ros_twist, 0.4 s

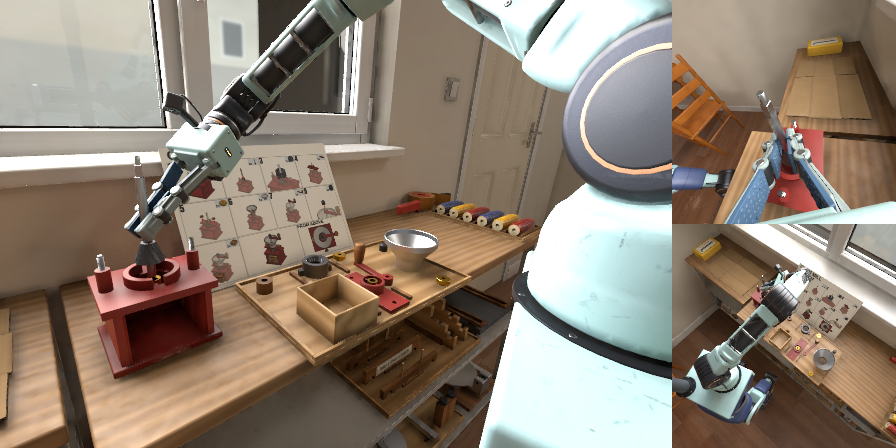R 568 65 189, -7 78 -63, 100 9 0, 10. Base. Camera 101 312 358, 49 -81 -32, -84 -53 5

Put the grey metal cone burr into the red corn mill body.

twist: {linear: {x: -0.001, y: -0.003, z: -0.006}, angular: {x: 0.00, y: 0.00, z: 0.00}}
gripper: {position: 0.000}
cmd_vel: {linear: {x: 0.000, y: 0.000}, angular: {z: 0.000}}
